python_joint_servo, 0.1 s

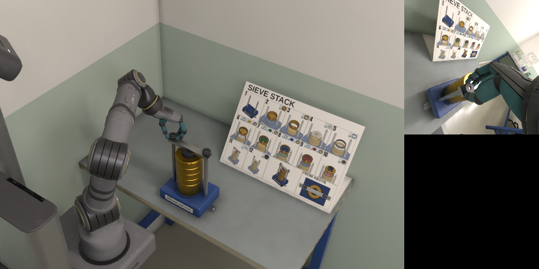R joints 112 26 140 118 -54 87 99, 377 -19 240, 1 -1 -100, 46 -89 1, 16, tips 6 25 103, 20 53 105, 3 56 105. Torso joints 427. Base. Camera -506 -713 1207, 63 42 -65, 56 -83 1
arm.servo_j([1.956, 0.449, 2.437, 2.059, -0.940, 1.519, 1.724])
arm.gripper.move(0.016)
arm.move_thumb(0.006, 0.025, 0.103)
arm.move_index(0.020, 0.053, 0.105)
arm.move_middle(0.003, 0.056, 0.105)
torso.move(0.427)
base.move(0.000, 0.000, 0.000)

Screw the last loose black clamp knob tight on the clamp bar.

arm.servo_j([1.957, 0.453, 2.436, 2.059, -0.937, 1.529, 1.725])
arm.gripper.move(0.002)
arm.move_thumb(0.020, 0.050, 0.093)
arm.move_index(0.017, 0.038, 0.099)
arm.move_middle(0.004, 0.045, 0.101)
